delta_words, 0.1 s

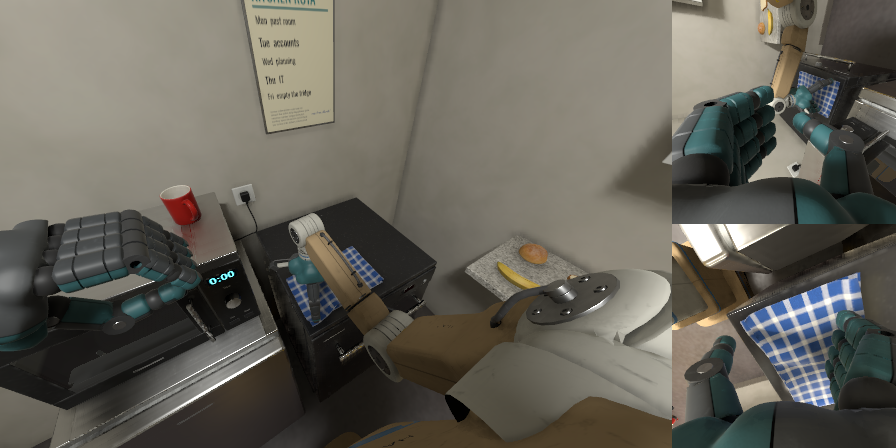R -74 657 453, 0 100 0, -17 0 99, 145, tips 0 -88 182, 43 83 184, 14 83 184, -14 83 184, -43 83 184. L -236 265 206, 69 51 51, -38 86 -35, 26, tips 0 27 180, 43 -24 183, 14 -24 183, -14 -24 183, -43 -24 183. Head -31 39. Camera 735, 0 63 77, 100 0 0

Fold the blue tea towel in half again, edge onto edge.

R right 1 down 2 near 6 cw 4 close 17t500509499i500489500m500489500r500489500l500489500 L right 0 tipaway 0 open 1t500500500m500499500r500500500 E500500
